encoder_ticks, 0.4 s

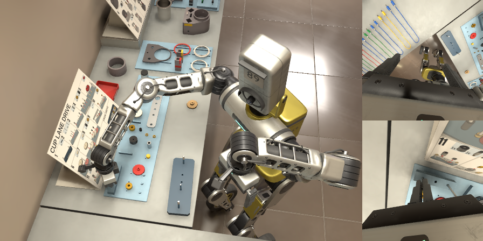R joints 99 19 -122 55 -65 72 -141, 586 -186 66, 0 0 -100, -18 -98 0, 5. L joints -10 146 45 85 148 -110 35, 331 231 474, 0 0 -100, 0 -100 0, 110. Torso joints 427. Base. Camera 714 584 1482, -30 -50 -81, -85 52 -1
3176,2267,655,2672,1307,2864,448,5,1937,3714,2561,3017,3727,802,2446,110,427,0,0,2048

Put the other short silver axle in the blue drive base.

3287,2336,680,2906,1287,2893,458,0,1936,3714,2561,3016,3727,802,2446,110,427,0,0,2048
